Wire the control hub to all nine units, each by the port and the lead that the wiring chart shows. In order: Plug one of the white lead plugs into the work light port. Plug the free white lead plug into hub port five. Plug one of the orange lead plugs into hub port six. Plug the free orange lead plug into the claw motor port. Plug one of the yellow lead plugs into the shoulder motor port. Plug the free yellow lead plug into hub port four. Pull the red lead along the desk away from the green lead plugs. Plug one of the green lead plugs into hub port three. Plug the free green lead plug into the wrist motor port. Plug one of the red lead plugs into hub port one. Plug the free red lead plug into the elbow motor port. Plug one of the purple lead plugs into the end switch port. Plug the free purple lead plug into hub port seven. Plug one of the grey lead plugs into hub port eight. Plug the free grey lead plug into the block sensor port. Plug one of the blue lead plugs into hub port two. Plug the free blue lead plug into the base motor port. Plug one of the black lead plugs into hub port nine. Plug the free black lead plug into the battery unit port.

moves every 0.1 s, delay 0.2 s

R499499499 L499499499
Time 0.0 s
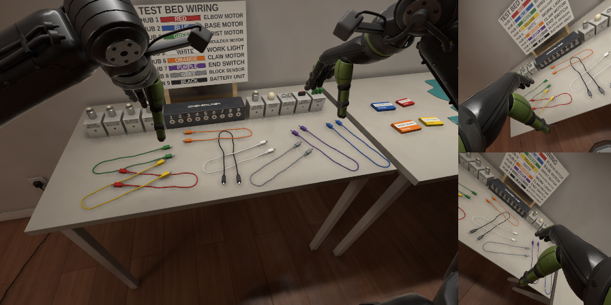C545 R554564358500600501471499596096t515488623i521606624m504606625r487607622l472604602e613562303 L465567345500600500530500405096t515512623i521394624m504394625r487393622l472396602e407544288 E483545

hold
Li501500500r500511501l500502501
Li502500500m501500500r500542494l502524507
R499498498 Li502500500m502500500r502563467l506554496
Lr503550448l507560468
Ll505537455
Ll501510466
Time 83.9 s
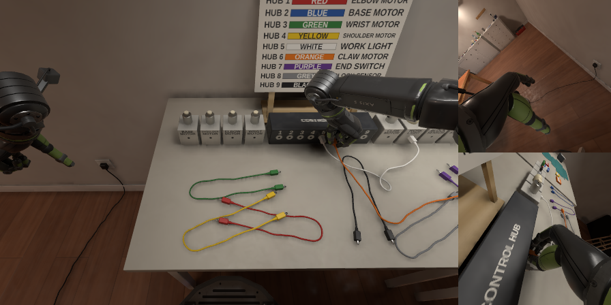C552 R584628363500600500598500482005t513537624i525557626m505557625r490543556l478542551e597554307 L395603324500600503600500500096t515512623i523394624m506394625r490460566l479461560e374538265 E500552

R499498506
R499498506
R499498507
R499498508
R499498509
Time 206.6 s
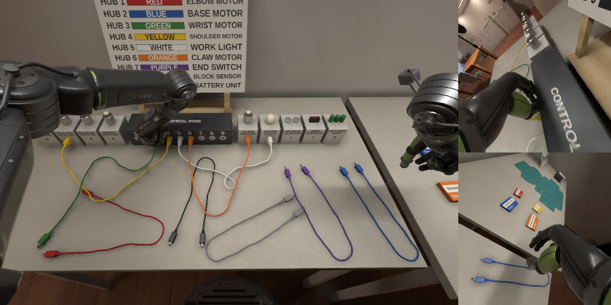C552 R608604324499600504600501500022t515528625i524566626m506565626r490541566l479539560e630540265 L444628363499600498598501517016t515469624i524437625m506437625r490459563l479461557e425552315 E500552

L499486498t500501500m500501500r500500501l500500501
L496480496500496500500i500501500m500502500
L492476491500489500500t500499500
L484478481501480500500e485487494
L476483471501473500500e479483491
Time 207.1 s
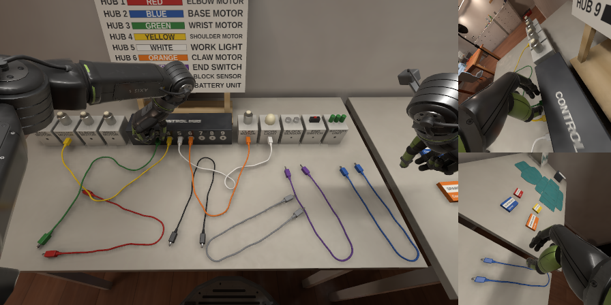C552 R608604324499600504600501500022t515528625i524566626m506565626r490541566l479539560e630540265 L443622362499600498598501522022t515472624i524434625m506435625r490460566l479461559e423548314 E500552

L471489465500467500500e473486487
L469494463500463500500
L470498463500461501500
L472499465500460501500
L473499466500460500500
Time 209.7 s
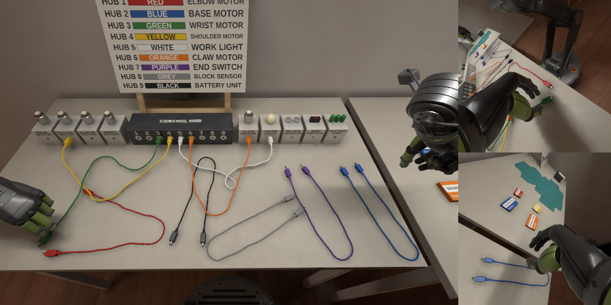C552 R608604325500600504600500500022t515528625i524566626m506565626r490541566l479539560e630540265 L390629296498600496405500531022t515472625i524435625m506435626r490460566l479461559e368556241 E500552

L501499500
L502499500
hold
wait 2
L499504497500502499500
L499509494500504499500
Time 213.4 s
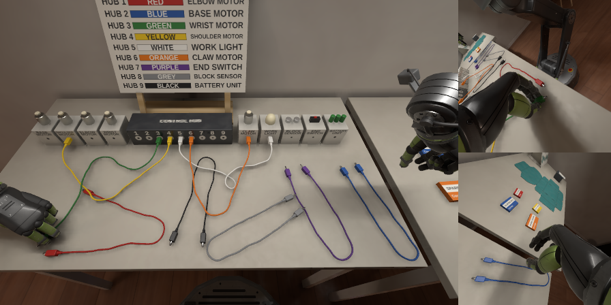C552 R608604325500600504600500500022t515528625i524566626m506565626r490541566l479539560e630540265 L389636294499600496407501537005t514464624i524442626m504444625r490458557l478458552e368556243 E500552

L501479501500508500500
L502478503500515501500
L503479505500521501500
L505480508499525500500
L505482509499527501500
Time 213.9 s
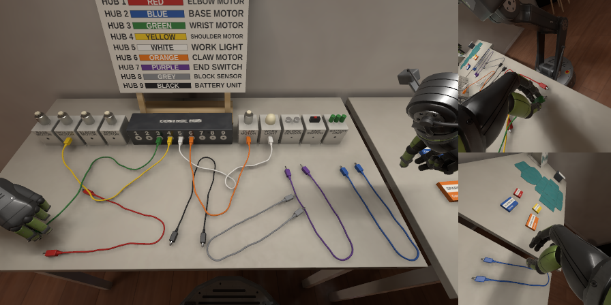C552 R608604325500600504600500500022t515528625i524566626m506565626r490541566l479539560e630540265 L390627295498600497414500552005t514464624i524442626m504444625r490457556l478458551e368555245 E500552

L506484511499528501500
L506486512499528501500
L506489513499528501500
L507491513499528501500e508491527
L508493513500529501500
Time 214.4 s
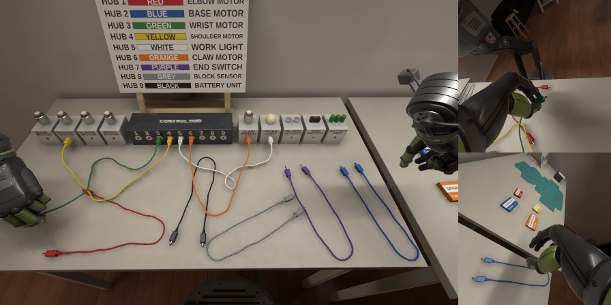C552 R608604324500600504600500500022t515528625i524566626m506565626r490541566l479539560e630540265 L392618301495600497452500588005t514464624i524442626m504444625r490457556l478458551e370552259 E500552

L507494513500529501500
L507496513500528501500
L507496513500528501500
L507497513500528502500
L507498513500528502500e509493517
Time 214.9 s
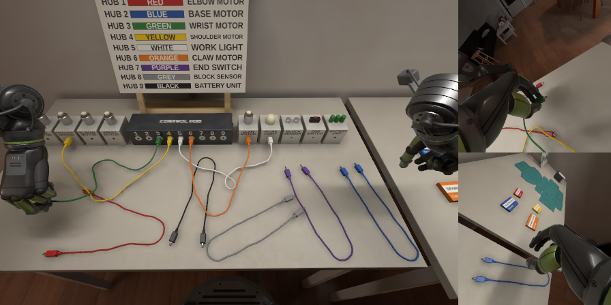C552 R608604324500600504600500500022t515528625i524566626m506565626r490541566l479539560e630540265 L396615310492600500510501599005t514464624i524442626m504444625r490457556l478458551e375549272 E500552

L507499513500528501500
L507499513501528501500
L507499513501528501500
L507500513501528500500
L506500514501528500500
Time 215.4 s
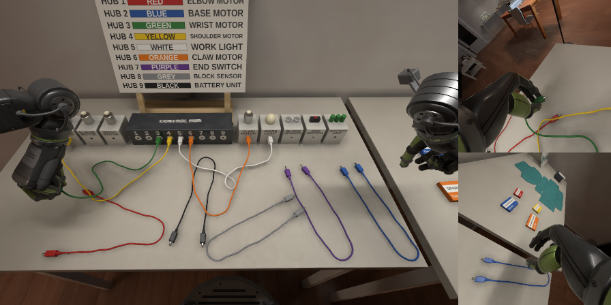C552 R608604324500600504600500500022t515528625i524566626m506565626r490541566l479539560e630540265 L400615317491599505556501583005t514464624i524442626m504444625r490457556l478458551e379546279 E500552

L507500514501529501500
L507501515501529501500
L507501515501528500500e502495502
L507502516501527500500
L507503516502526500500
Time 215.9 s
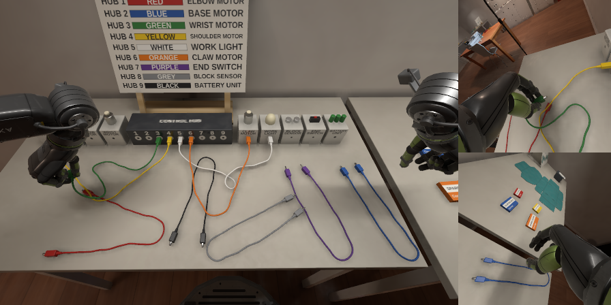C552 R608604324500600504600500500022t515528625i524566626m506565626r490541566l479539560e630540265 L404616326494599510591501542005t514464624i524442626m504444625r490457556l478458551e380545281 E500552

L507504514501523500500
L506505513501520500500
L506507511501517500500
L504509509501512500500
L503509506501507500500
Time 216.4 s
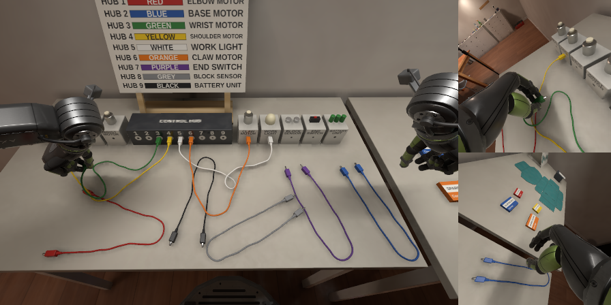C552 R608604324500600504600500500022t515528625i524566626m506565626r490541566l479539560e630540265 L408618334499599513600501498005t514464624i524442626m504444625r490457556l478458551e380545281 E500552

L502509503
L500507500
L500503499
hold
hold
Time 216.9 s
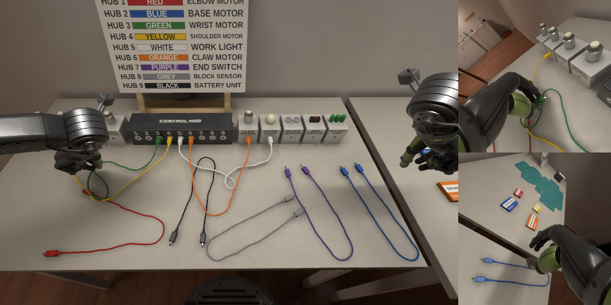C552 R608604324500600504600500500022t515528625i524566626m506565626r490541566l479539560e630540265 L409623337500599513599501489005t514464624i524442626m504444625r490457556l478458551e381547283 E500552

L499499499
hold
L499499499500501500500
L499499499
L499499499
L499499499
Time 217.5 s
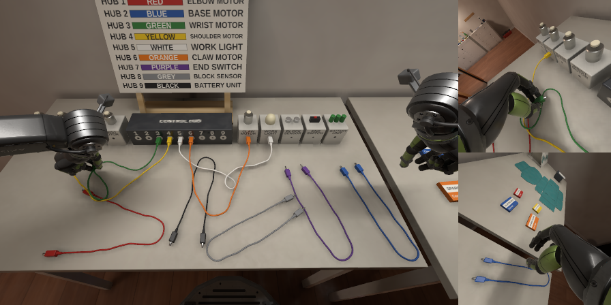C552 R608604324500600504600500500022t515528625i524566626m506565626r490541566l479539560e630540265 L409623337500599513599501489005t514464624i524442626m504444625r490457556l478458551e381547282 E500552

hold
hold
L500501505500498500500
L500504512499496500500
L499506519497493500500
L499507523496491500500
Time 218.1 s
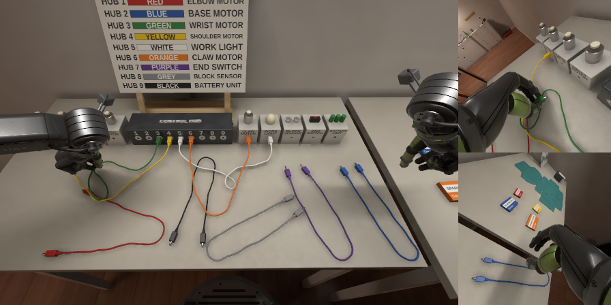C552 R608604324500600504600500500022t515528625i524566626m506565626r490541566l479539560e630540265 L408624340500599513600501492005t514464624i524442626m504444625r490457556l478458551e382547285 E500552

L500506525496491500500
L500506523496491500500e521502523
L500504519497493500500e519500519
L500503515498495500500e514502513
L500502511
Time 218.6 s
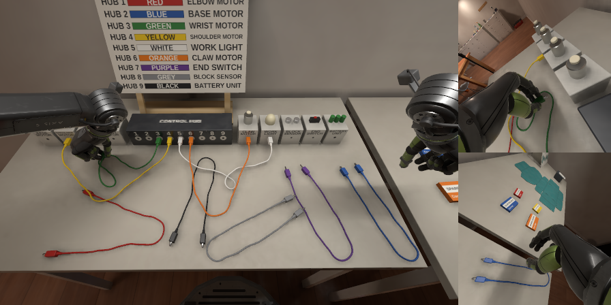C552 R608604324500600504600500500022t515528625i524566626m506565626r490541566l479539560e630540265 L408628352499600505600501508005t514464624i524442626m504444625r490457556l478458551e393549296 E500552

L500500507
L499500503
hold
hold
L500499499
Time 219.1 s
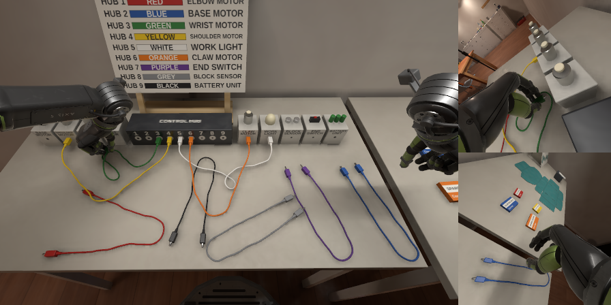C552 R608604324499600504600501500022t515528625i524566626m506565626r490541566l479539560e630540265 L408629356499600504600501510005t514464624i524442626m504444625r490457556l478458551e396550299 E500552

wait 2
L500498503500500499500
L500498507
L500499508
L500499507
L500499505
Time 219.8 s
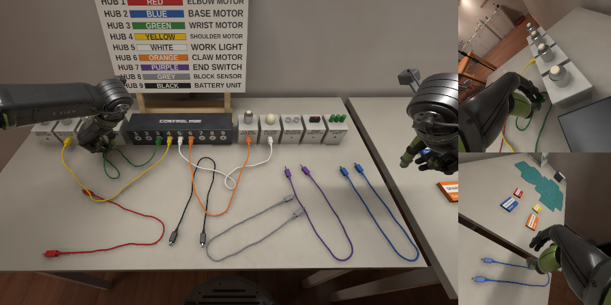C552 R608604324500600504600501500022t515528625i524566626m506565626r490541566l479539560e630540265 L408629358499600504600500510005t514464624i524442626m504444625r490457556l478458551e397550300 E500552

L500499503
L499499502
L499498502
hold
L500499501
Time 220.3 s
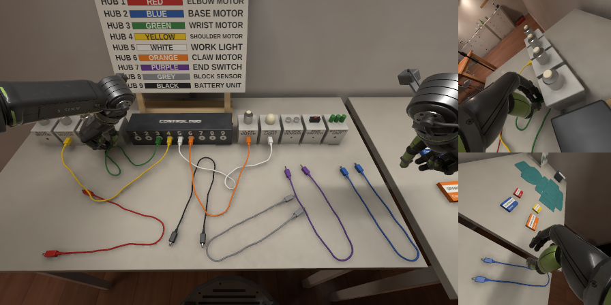C552 R608604324500600504600501500022t515528625i524566626m506565626r490541566l479539560e630540265 L408629361499600504600500510005t514464624i524442626m504444625r490457556l478458551e398550301 E500552

L500499502
L499499502
hold
L500499501
hold
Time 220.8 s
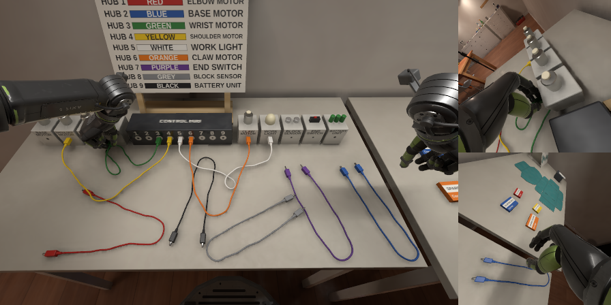C552 R608604324499600504600501500022t515528625i524566626m506565626r490541566l479539560e630540265 L408629362499600504600500510005t513464624i524443625m504444625r490457556l478458551e399550302 E500552

hold
L501498502500497500500
L502498504499495500500
L502498504499496500500
L501498505
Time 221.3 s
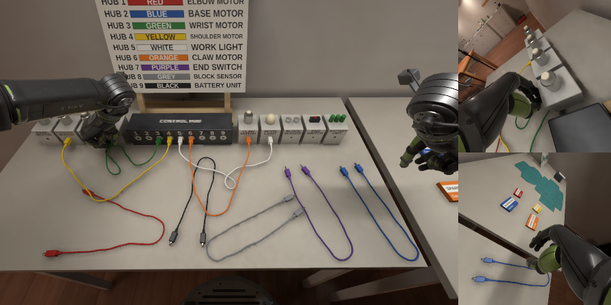C552 R608604324500600504600500500022t515528625i524566626m506565626r490541566l479539560e630540265 L408629362499600502599501514005t513464624i524443625m504444625r490457556l478458551e401551303 E500552

L501499506501499500500
L501499506
L501498507
L501498508
L501498508
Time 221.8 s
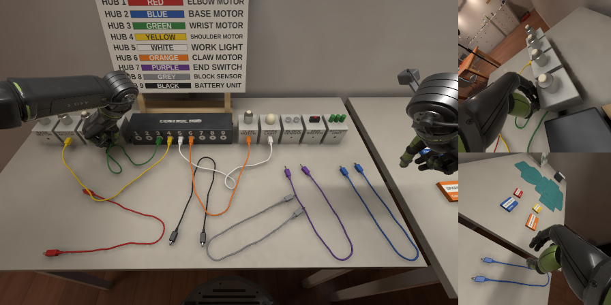C552 R608604325500600504600500500022t515528625i524566626m506565626r490541566l479539560e630540266 L408629364499600501599501516005t512463624i524443625m504443625r490457556l478458551e402551305 E500552

L502498509
hold
hold
hold
hold
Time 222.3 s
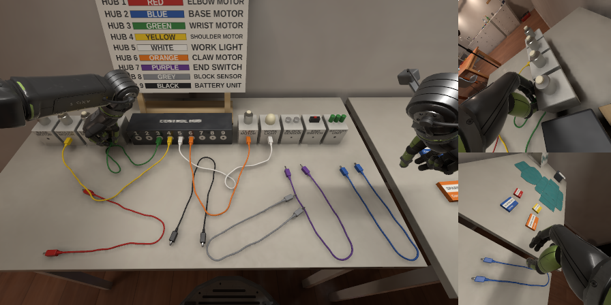C552 R608604325500600504600500500022t515528625i524566626m506565626r490541566l479539560e630540266 L408629365499600501599501517005t512463624i524443625m504443625r490457556l478458551e403552306 E500552

L501498502502503499500
L500498499503504499500
L500498497502504500500
L500498496501504500500
hold
L500498497500501500500
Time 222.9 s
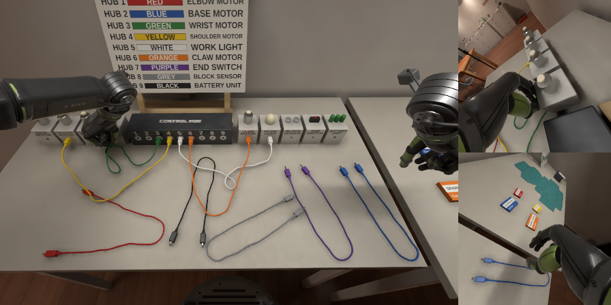C552 R608604324500600503600500500022t515528625i524566626m506565626r490541566l479539560e630540265 L408629363499600504599500511005t514463624i524442626m504443625r490457556l478458551e400551303 E500552

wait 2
L500498499t504475489i497513494m501511494r500500501l500500501
Lt502488495i498505497m501504497r500500503l500500503
Lt501503499i500496499m501494499r500502508l501502506
L499498500t500508500i500493500m501491500r500501506l501502506
Lt500509501i500493500m501491501r500501503l501502505
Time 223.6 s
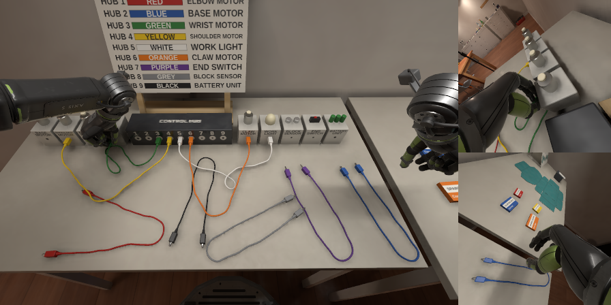C552 R608604324500600504600501500022t515528625i524566626m506565626r490541566l479539560e630540264 L408629363499600504599500510008t515464624i524440625m506442624r490458560l478459554e400551302 E500552

L499496499i500496500m501495501r500500502
L500492499t500502500i500499500m500499500r500500502
L500486499m500501500r500500502l500500501
L500480495
L499478489r500501501
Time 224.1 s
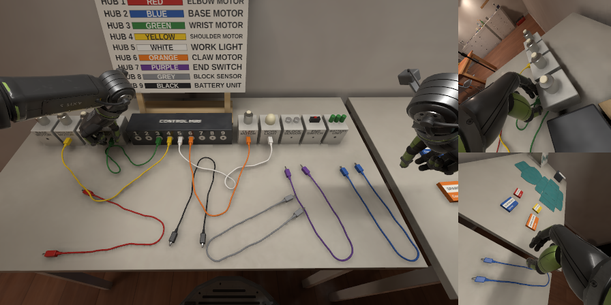C552 R608604324499600504600501500022t515528625i524566626m506565626r490541566l479539560e630540265 L408624363499600504599500510023t515472624i524434625m507434625r490459565l479461559e399549302 E500552

L499477480
L500479471
L499482469
L499487471
L500491476
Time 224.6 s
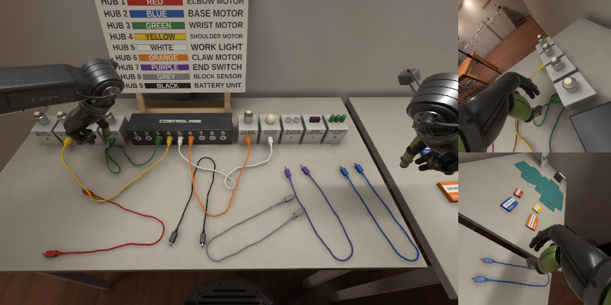C552 R608604324499600504600501500022t515528625i524566626m506565626r490541566l479539560e630540265 L408614352499600504600500510022t515472624i524434625m507435625r490460566l479461559e391543294 E500552

L500493482
L500496490
L500499496
hold
hold
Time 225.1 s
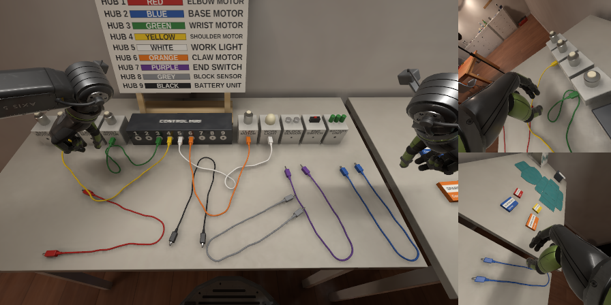C552 R608604324499600504600501500022t515528625i524566626m506565626r490541566l479539560e630540265 L408611344499600504599500510022t515472624i524434625m507435625r490460566l479461559e387542290 E500552

L499499499 B497503500
B488512500
B478523500
B473528500
B476526501
B485516501
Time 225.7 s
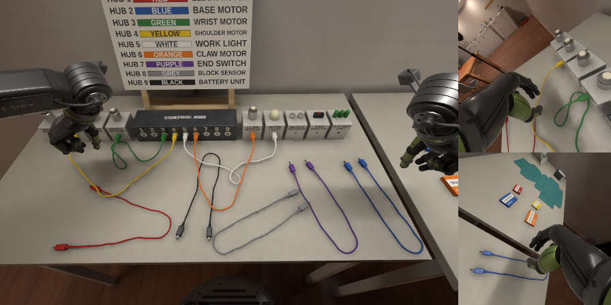C552 R607604323499600504600501500022t515528625i524566626m506565626r490541566l479539560e629540264 L407611343499600504599500510022t515472624i524434625m507435625r490460566l479461559e385542288 E500552

hold
hold
hold
hold
hold
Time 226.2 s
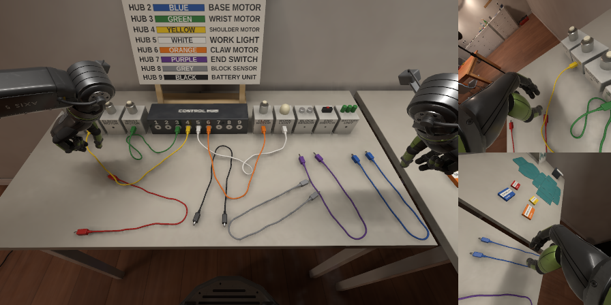C552 R608605324499600503600501499022t515528625i524566626m506565626r490541566l479539560e629540264 L409611344499600503600501510022t515472624i524434625m507435625r490460566l479461559e387542289 E500552

hold
hold
hold
hold
hold
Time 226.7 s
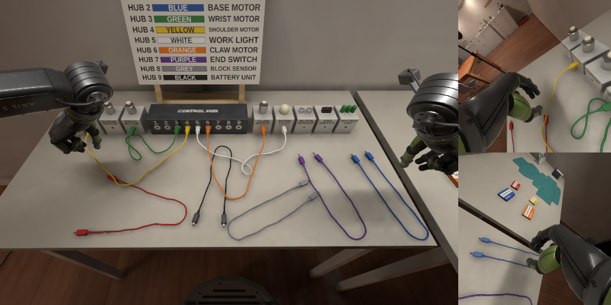C552 R608604324500600504600500500022t515528625i524566626m506565626r490541566l479539560e630540265 L408611344499600504599500510022t515472624i524434625m507435625r490460566l479461559e387542290 E500552

L500499490500499500500
L501500481500497500500
L502501473500489500500
L503502469500480500500
L504502466500473500500e498498497
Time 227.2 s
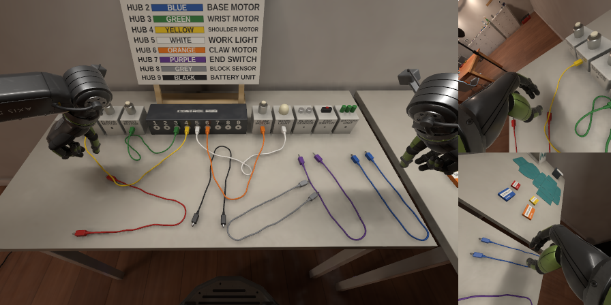C552 R608604324500600504600500500022t515528625i524566626m506565626r490541566l479539560e630540265 L409612336499600504598500522022t515472624i524434625m507435625r490460566l479461559e385543288 E500552

L504502464500468500500e498496497
L503502463500465500500e496500495
L503502463500463500500e493503491
L503504464499462500500
L504505465499463499500
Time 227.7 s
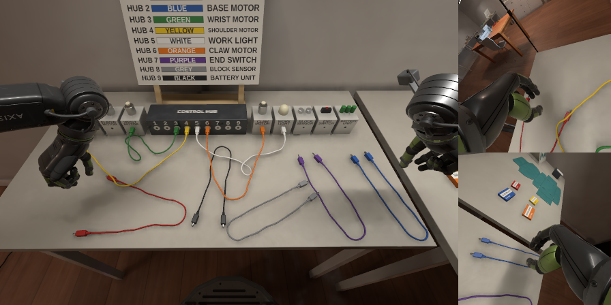C552 R608604324500600503600501500022t515528625i524566626m506565626r490541566l479539560e630540265 L411613318497600504571500570022t515472624i524434625m507435625r490460566l479461559e383543284 E500552

L504507467500465499500
L503510468500467500500
L503514472499471500500
L503517477499476499500
L502519484500481499500
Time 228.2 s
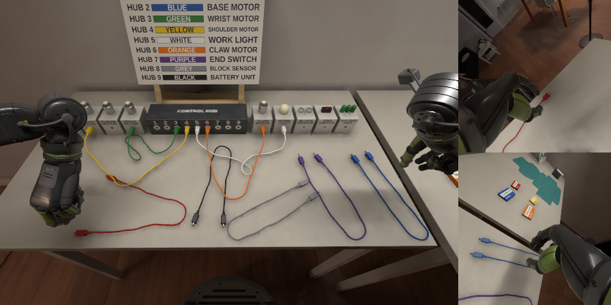C552 R608604324499600504600501500022t515528625i524566626m506565626r490541566l479539560e630540265 L413619301495600501515500599022t515472624i524434625m507435625r490460566l479461559e376548274 E500552

L500520490500487500500
L500516495500493500500
L500511498
L500506499
hold
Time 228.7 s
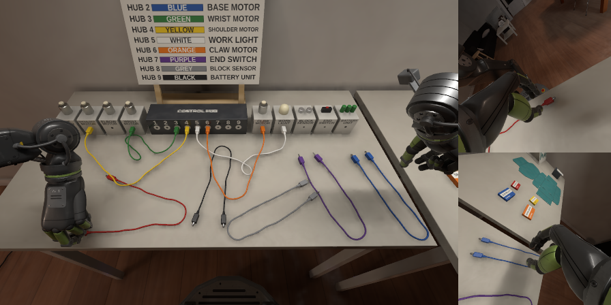C552 R608604324500600504600500500022t515528625i524566626m506565626r490541566l479539560e630540265 L414629296495600499494500600022t515472624i524434625m507435625r490460566l479461559e374552271 E500552

hold
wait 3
L501498499
hold
hold
hold
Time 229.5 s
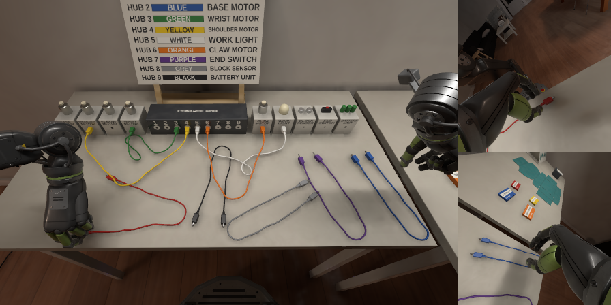C552 R608604324500600504600500500022t515528625i524566626m506565626r490541566l479539560e630540265 L414628296496600499494500600022t515472624i524434625m507435625r490460566l479461559e374552271 E500552

L497505499
L494510499500501500500
L493513498
L495514498501501499500
L498511499
L499508499
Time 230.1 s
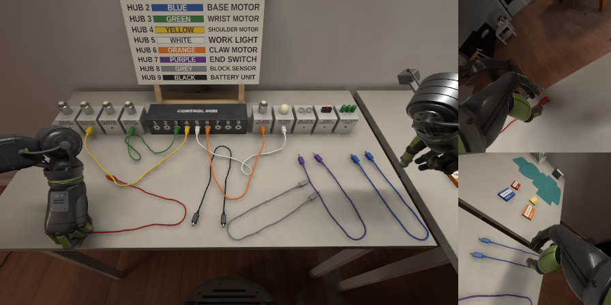C552 R608604324500600504600500500022t515528625i524566626m506565626r490541566l479539560e630540265 L412634296496600500495500600022t515472624i524434625m507435625r490460566l479461559e374554271 E500552

hold
hold
hold
L500500499t501493498i500503499m500503499r500500499l500500499
Lt502483495i499508498m499508497r500500497l501500497
Lt503475491i498512496m499512495
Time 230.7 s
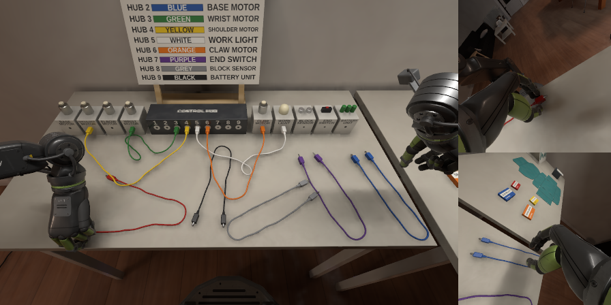C552 R608604324500600504600500500022t515528625i524566626m506565626r490541566l479539560e630540265 L411636296496600500495500600020t515470624i524435625m507435625r490460566l478461559e374554272 E500552

Lt502480492i499510497m499510496r500500497l501499497
Li499511497m500508497r500500497
Lt502483493m500508497r500500497l500500498
Lt502482493m500509497r500500497l500500498
Li498512496m499510496r500500497l500500498
